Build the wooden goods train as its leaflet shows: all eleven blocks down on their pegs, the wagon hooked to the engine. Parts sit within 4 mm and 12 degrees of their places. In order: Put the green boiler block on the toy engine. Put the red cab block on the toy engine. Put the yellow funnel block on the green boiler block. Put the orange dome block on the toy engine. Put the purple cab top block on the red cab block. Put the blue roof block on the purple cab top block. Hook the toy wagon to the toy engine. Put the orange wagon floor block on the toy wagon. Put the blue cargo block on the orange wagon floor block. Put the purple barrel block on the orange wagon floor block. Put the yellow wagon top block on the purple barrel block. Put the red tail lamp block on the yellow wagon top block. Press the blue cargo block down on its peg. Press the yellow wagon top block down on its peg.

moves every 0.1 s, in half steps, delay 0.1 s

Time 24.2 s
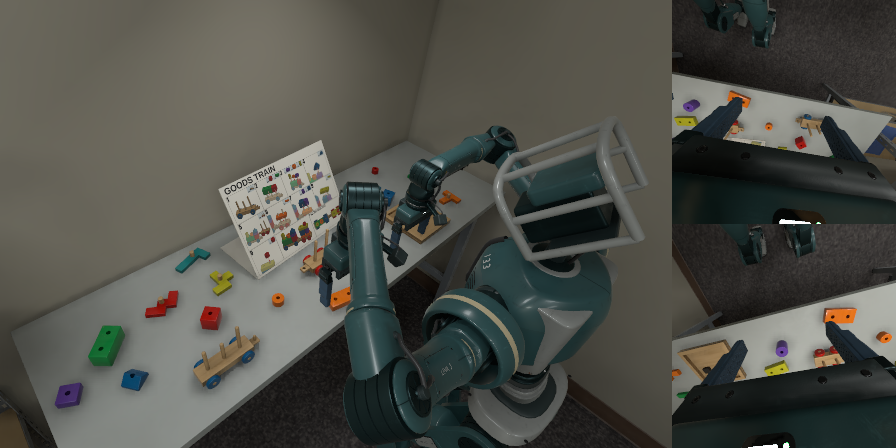C541 R565681444500600498427499432110e624630490 L519652376501600500425501434110e526614302

hold
B502502501
B506506504
B513511509
B520518513
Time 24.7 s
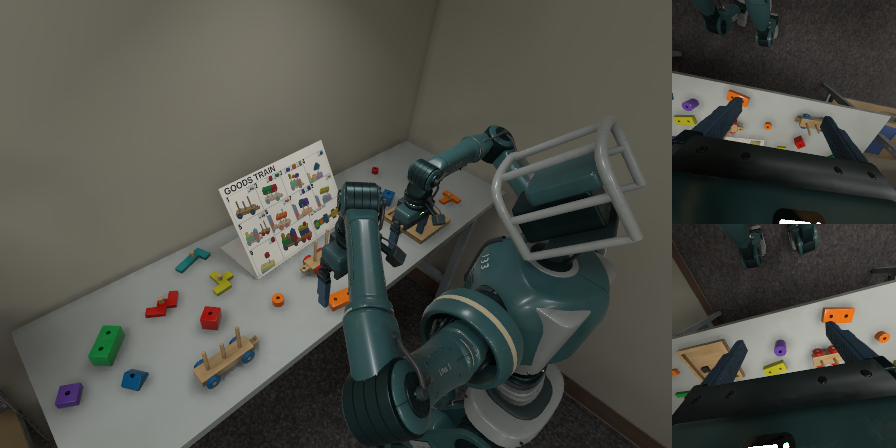C541 R562681444500600498427498432110e622630491 L518652375500600500425500433110e525614302

B526523517
B531528520
B535532523
B538536526
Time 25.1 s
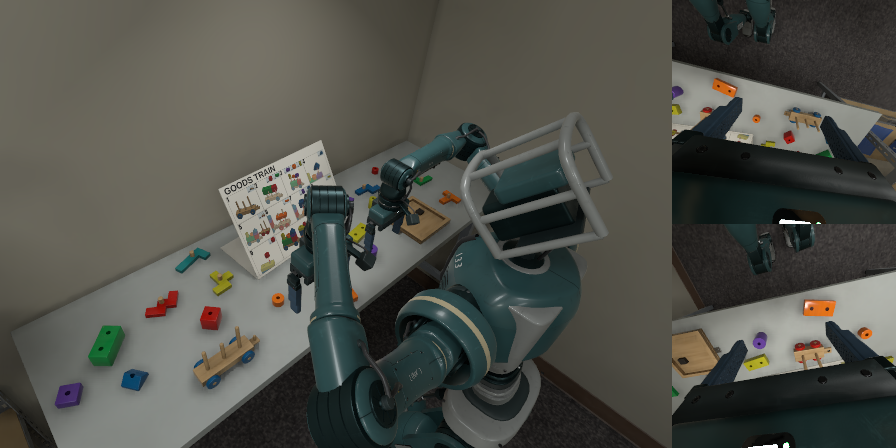C541 R544681442500600498431498428110e603630492 L503652371500600500429500430110e515614298

B540537527
B541538528
B542538528
B540538527
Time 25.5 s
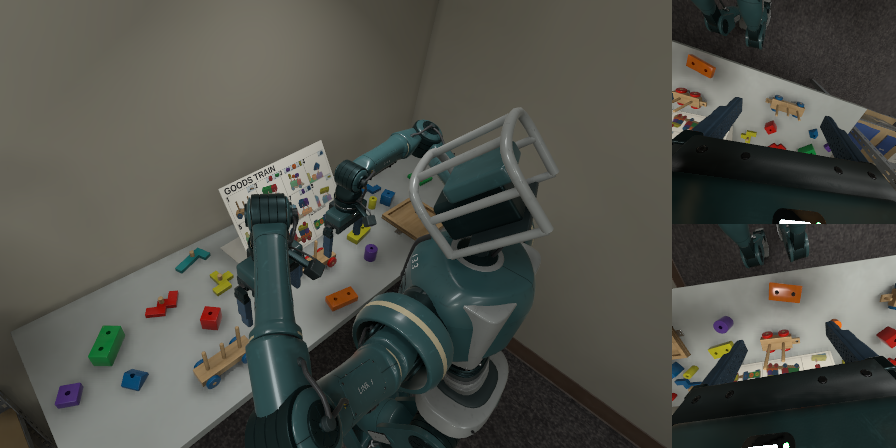C541 R516681437500600498437499423110e572630491 L481652363500600500435500424110e499614292

B538535525
B535532523
B530528520
B526524517
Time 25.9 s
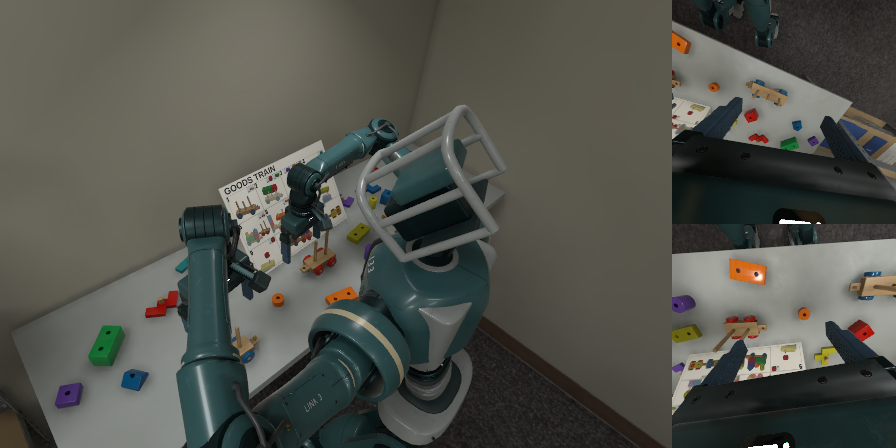C541 R491682431501600498442499418110e542630489 L461652354501600500440501420110e484614284

B521519514
B514512510
B507506505
hold
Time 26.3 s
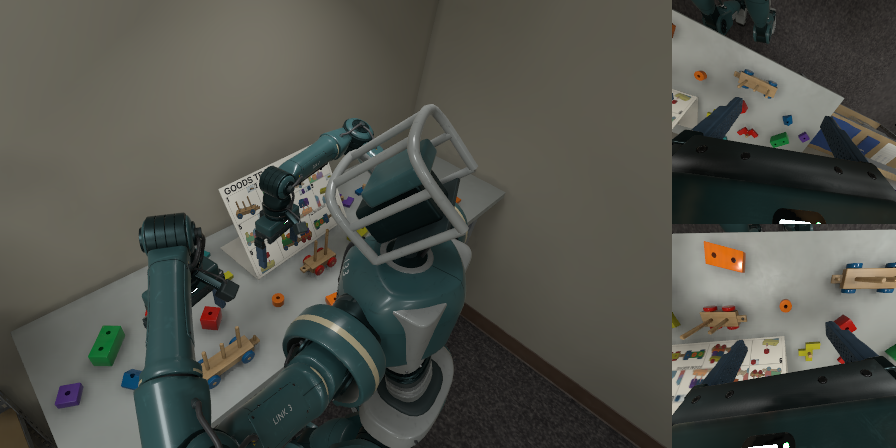C541 R478682427501600498445499416110e525630486 L451652349501600500443501418110e476614279

hold
hold
hold
R502500502500500500496
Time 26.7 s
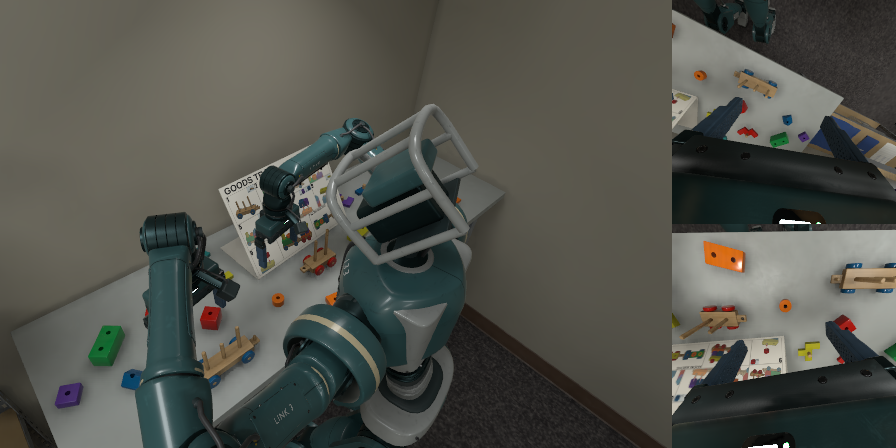C541 R479681427501600498445499416110e524630486 L451652350500600500443501418110e476614279

R511492515502506502500
R523488534503512505492
R538498561505520507500
R550514582507526508492
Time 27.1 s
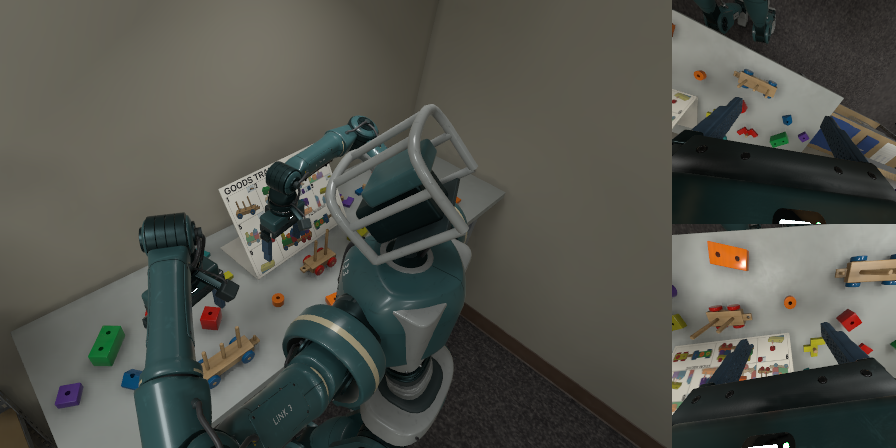C541 R482680431498600499441498420098e528629489 L451652349500600500443501418110e475614279

R559526595508528510500
R563530595510530510492e601516552
R561532595512530509500e601514542
R559530599513530507492
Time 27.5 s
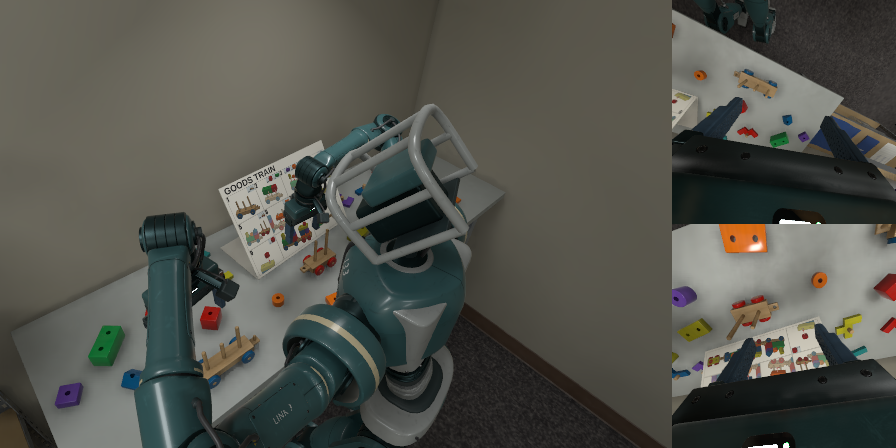C541 R494685451491599506425498434082e546632500 L451652350501600500443501418110e475614279

R561528599513530507500
R564528600511532506491
R564528600513530507500
R564528602513530505492
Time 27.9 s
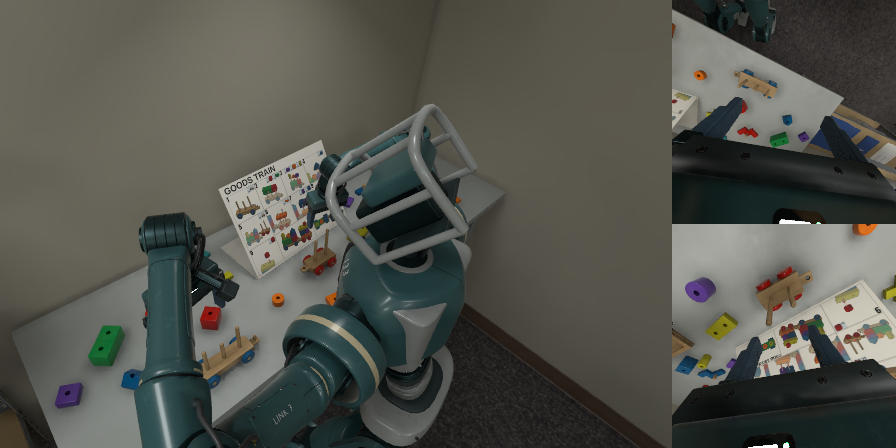C541 R507691471489598517413498451065e569638507 L451652350501600500443501418110e475614279

R561528599513530505500
R559528599514532503492
R562532601516532503500
R564532604516530503500
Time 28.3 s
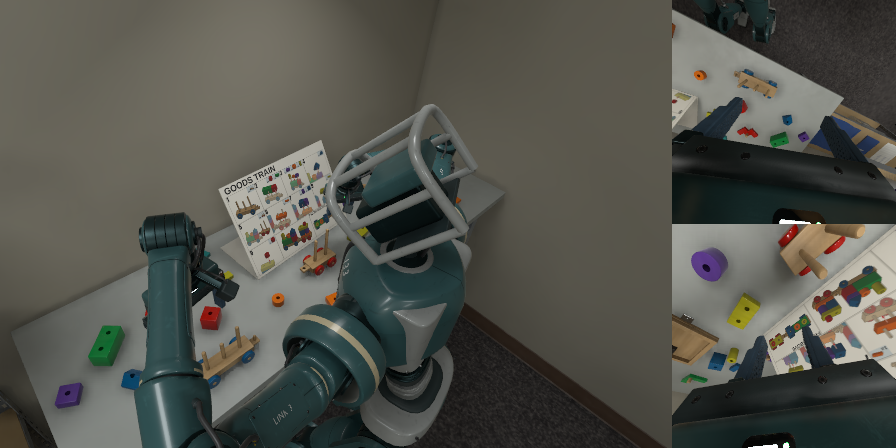C541 R520697492490595528404498472049e591647506 L451652349501600500443501418110e475614279

R569532607514530501500
R569526605514530501500
R570526603516532501500
R568526601516532499500
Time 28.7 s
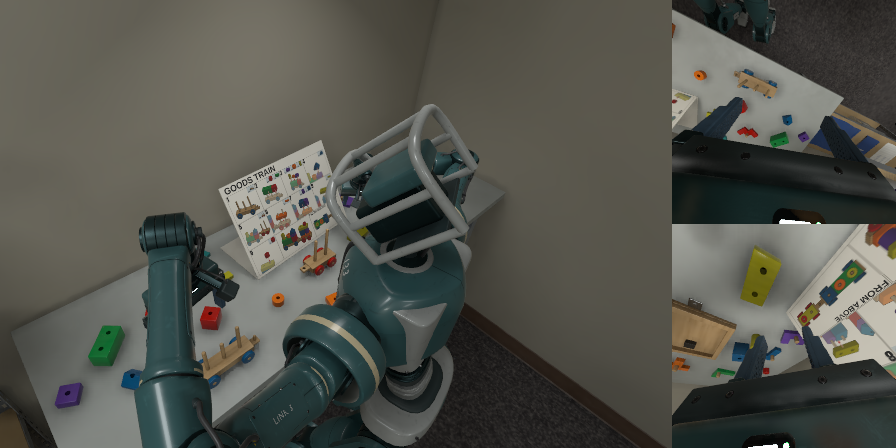C541 R535703513496592539400499493049e609654500 L451652350501600500443501418110e475614279

R566530600515530499500
R563534599515530499500
R560536593515528499500e515508487
R554536583513526497500e506508493
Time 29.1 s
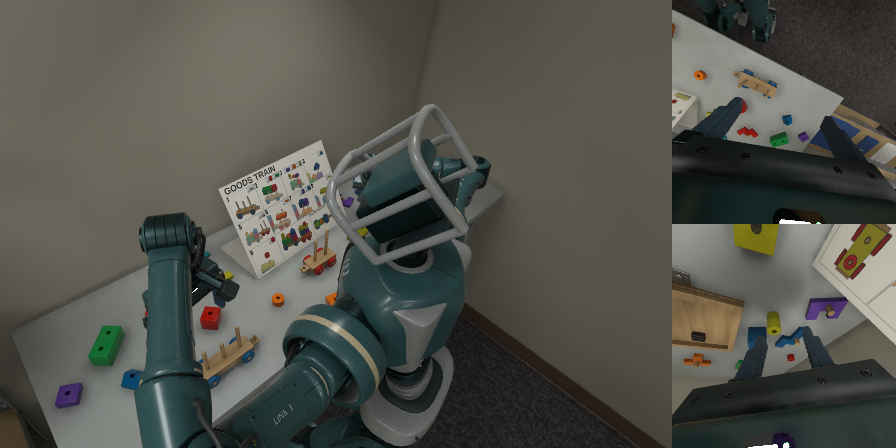C541 R548710533506587548401499515049e617657495 L451652349500600500443501418110e475614279

R542538562511522498500
R527534538509516498500
R511522517
R503508507
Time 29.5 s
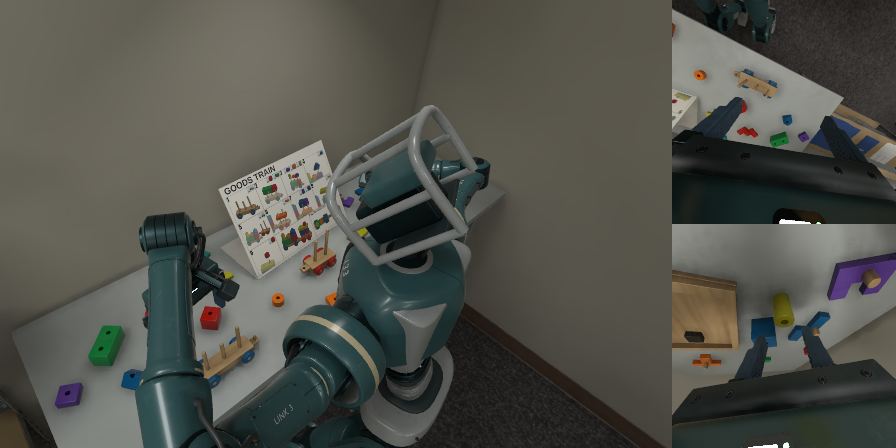C541 R557717544515584552404499529049e618658494 L451652350500600500443501418110e476614279

hold
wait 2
L494500499502496500500
L483498494506488499500
L470496489513478499500
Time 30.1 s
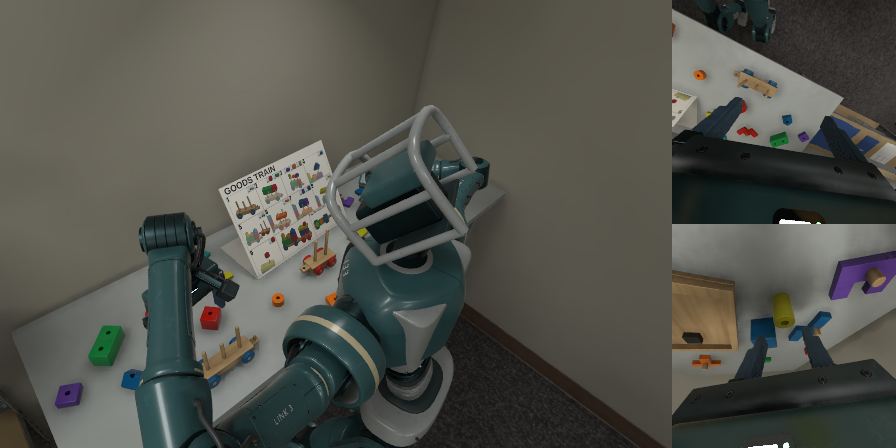C541 R557718545515584553404499529049e617658495 L451652349500600501444501417110e476615279

L458498485517468497500
L449500479521460496500e495542476
L436506474524452495500e494552472
L427512470526446491500
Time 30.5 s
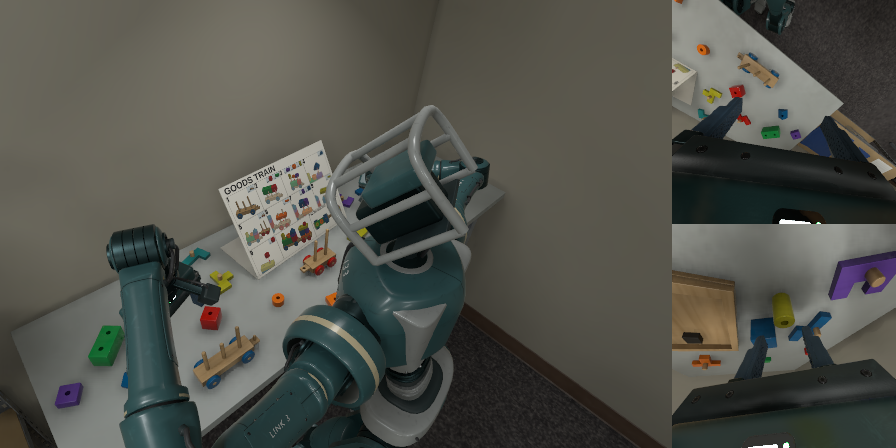C541 R557718545515584553404499529049e617657495 L443652346501599512463512408110e475622275

L421524469527440487500
L415536469527436481500
L409552474526434475500
L408568482523436470500e464584507
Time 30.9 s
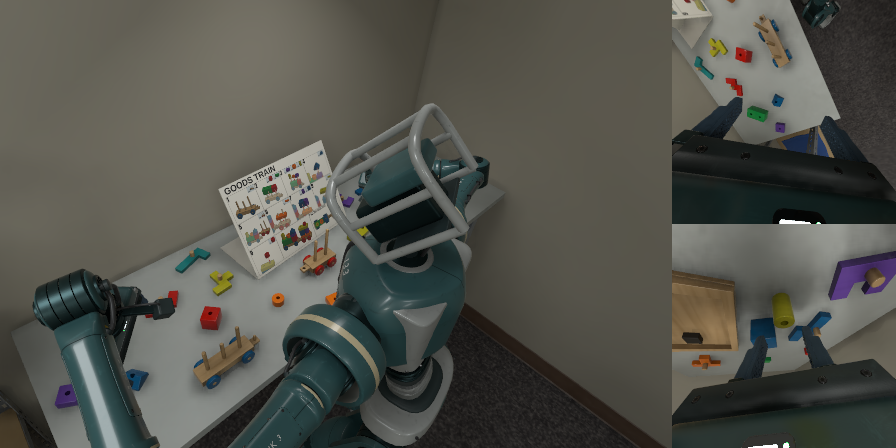C541 R557718545515584553404499529049e617657495 L426656340501595532505532405110e471637271

L409584495517436467500e455592519
L414596510512438464500e446592531
Re500504500 L418606529506440460500e441582547
L424606549498446461500e438570562
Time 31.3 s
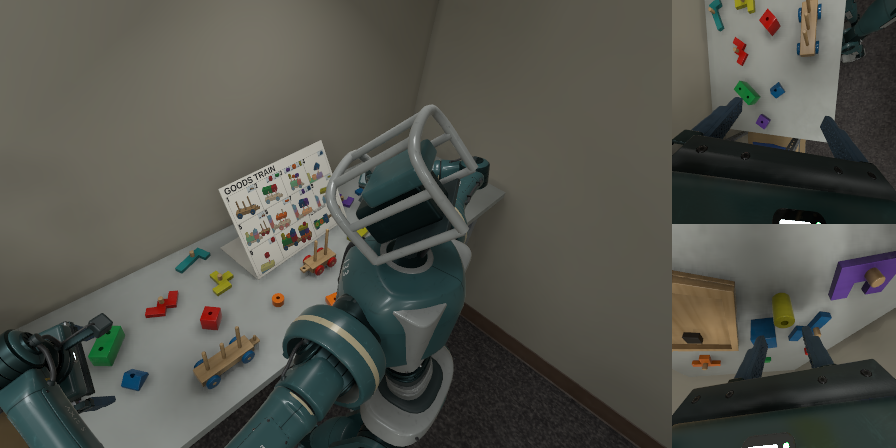C541 R557718545515584553404499529049e617657495 L408673338505589546554536424110e462656274

L433604565492452461500e435556574
L444598578485456466500e437544583
L451590586478458471500e440528589
L459576587472462478500e445514593
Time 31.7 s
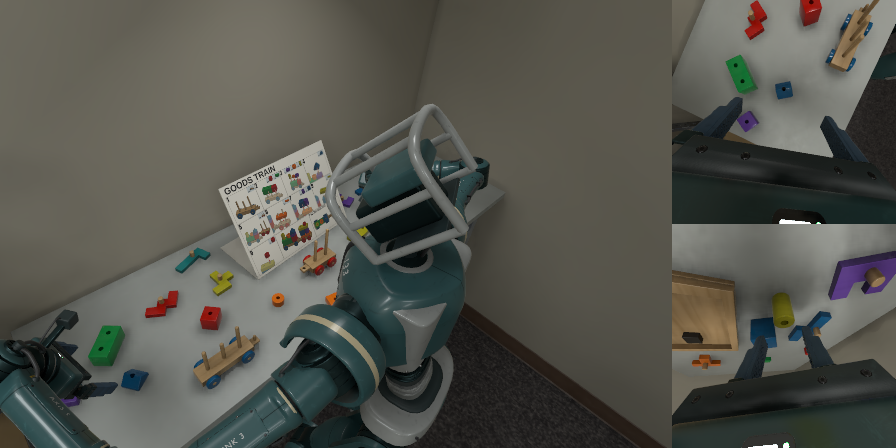C541 R557718545515584553404499529049e617658495 L394694350514588545584514448110e449668289

L463562586468466485500e448502597
L466546581467468493500e457492593
L468530571467470499500e462482590
L469516561468472505500e473474580
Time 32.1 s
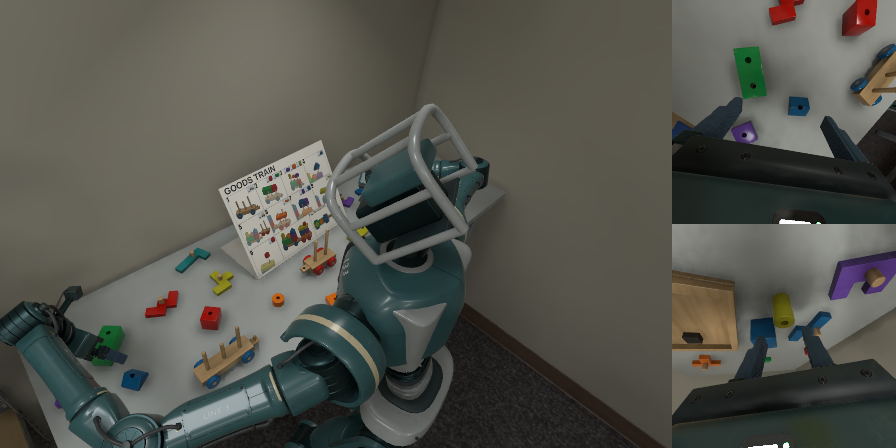C541 R557718545515584553404499529049e617658495 L386708367516594529595493470110e438669309

L471504551471476510500e478472573
L473496541473478511500e486474566
L477490532477482511500e490474555
L478488524483486513500e493476541
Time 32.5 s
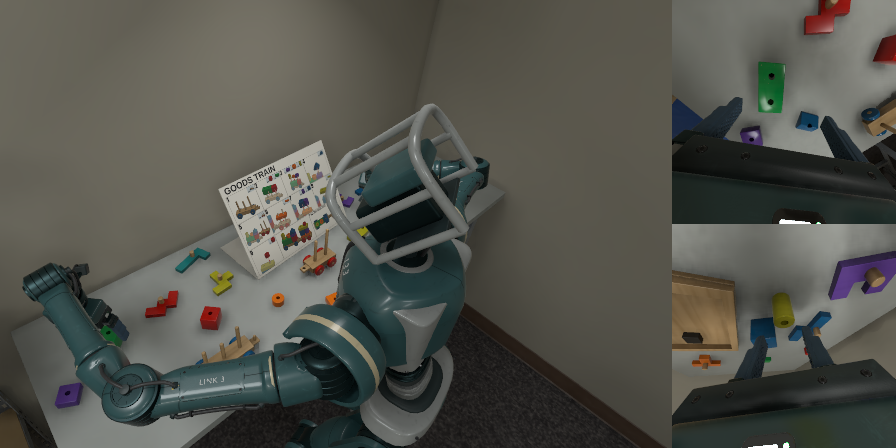C541 R557718545515584553404499529049e617658495 L380709378508599511599493489110e433664325

L484488517487490512500e496482530
L490492510492492509500e496488520
L495496505495496503500
hold
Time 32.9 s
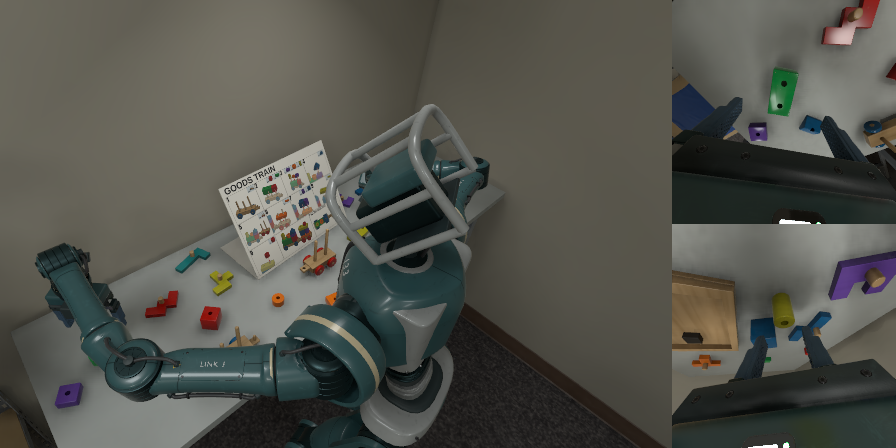C541 R557718545515584553404499529049e617658495 L377707382500600501600500498110e432660332

hold
hold
hold
L500514498500500500480
L502528498500500500460
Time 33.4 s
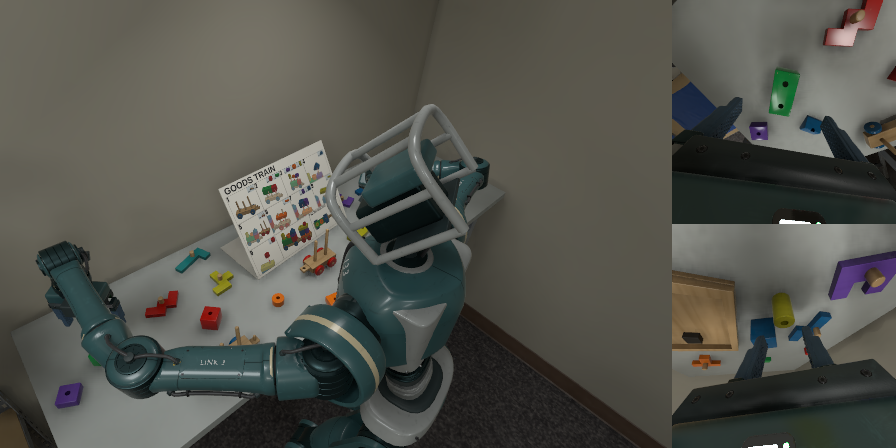C541 R557718545515584553404499529049e617658495 L376707382500600500600500498110e432659333

L502548500500500500460
L500554502502500500467
L500554500
L500540500
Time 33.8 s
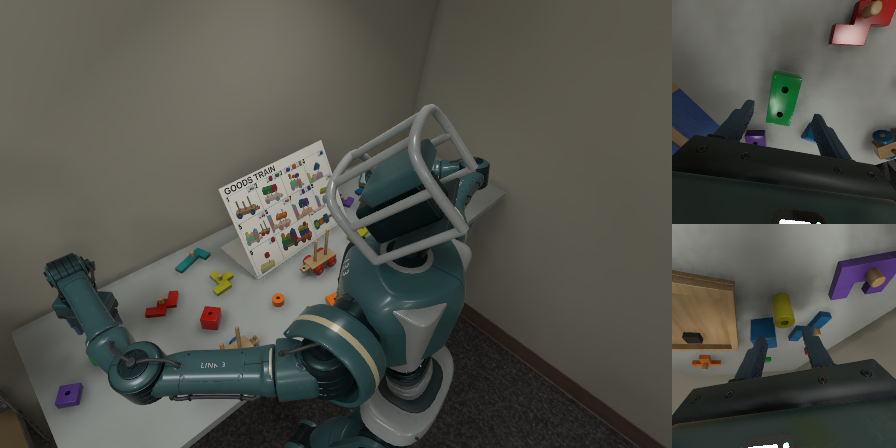C541 R557718545515584553404499529049e617658495 L377716382500600501600500498075e433663332

L500522500
hold
L500500500
hold
L500504500
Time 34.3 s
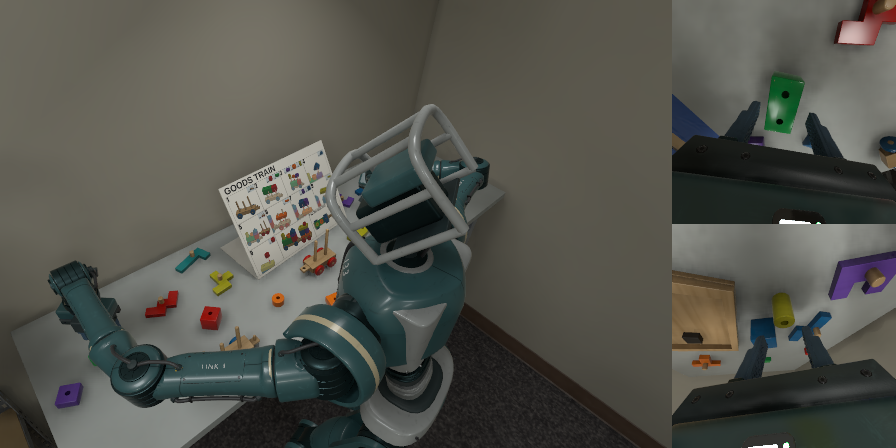C541 R557718545515584553404499529049e617658495 L377720382499600501600501498064e433666332

L500518500500498500500
L498536500500496500500
L498544500
L498540500500496500500
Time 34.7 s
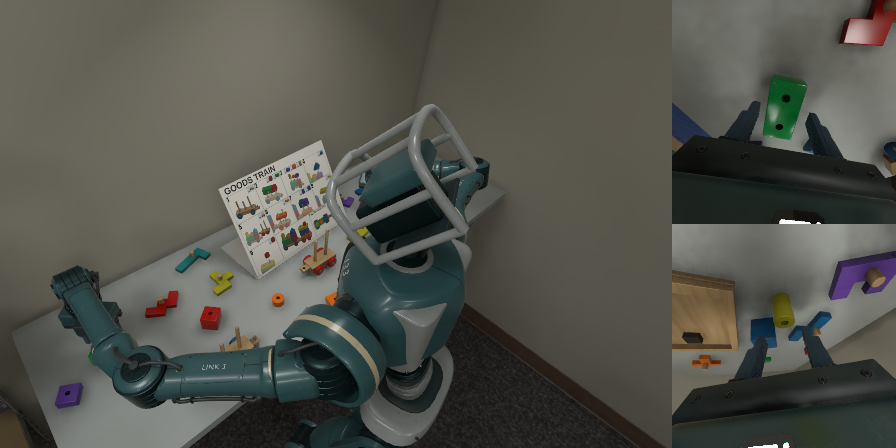C541 R557718545515584553404499529049e617658495 L376725382500600501600500500064e433667333

L500526500
hold
hold
L500500500500500500470
hold
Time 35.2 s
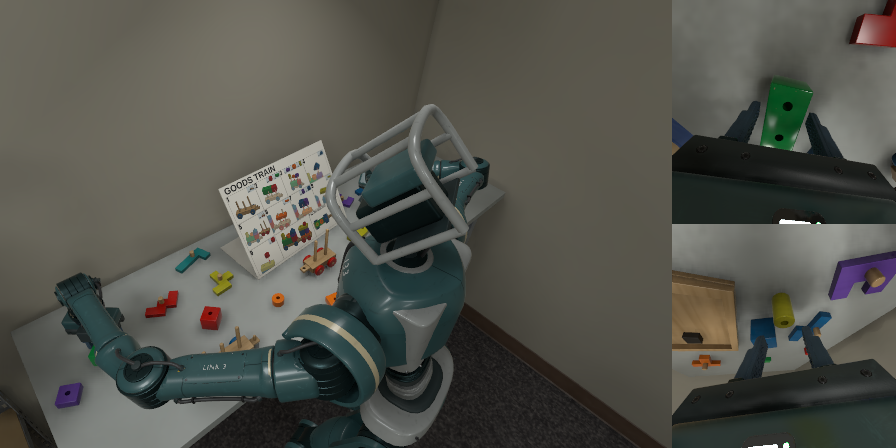C541 R557718545515584553404499529049e617658495 L376730382500600501600500501064e434670334

hold
hold
hold
hold
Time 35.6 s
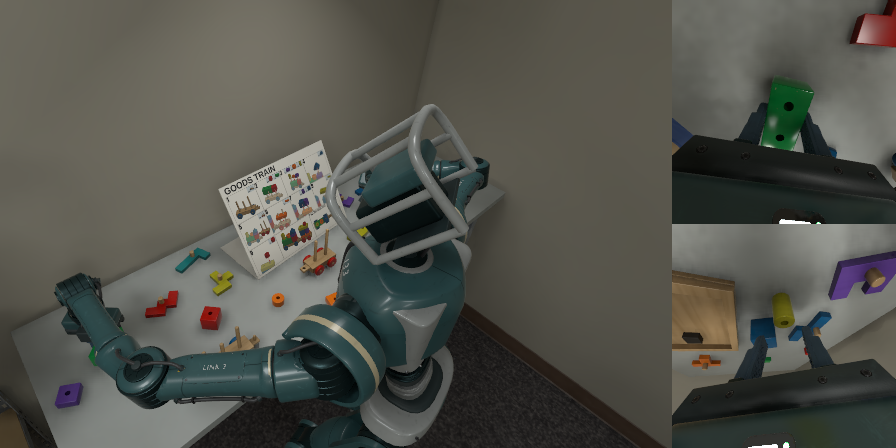C541 R557718545515584553404499529049e617658495 L376730382500600501600500501044e434670334

L500496500
L500480500
L498460498
L498450498
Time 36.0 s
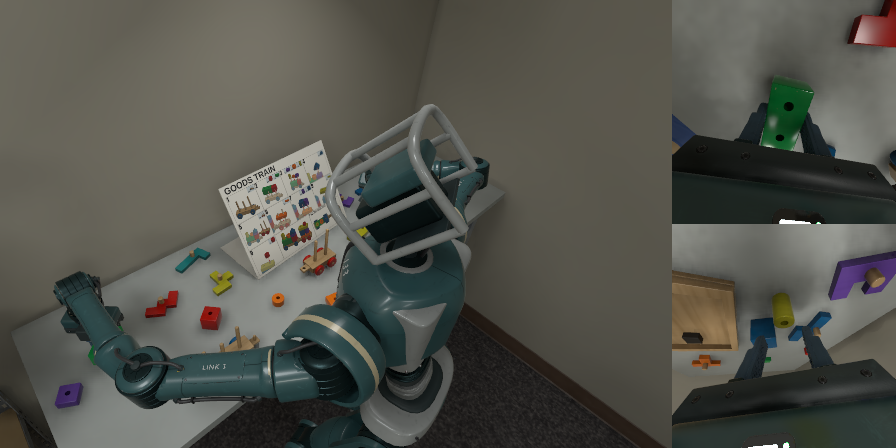C541 R557718545515584553404499529049e617658495 L376728382500600501600500501044e433669333

L500452498
L500472500
hold
hold
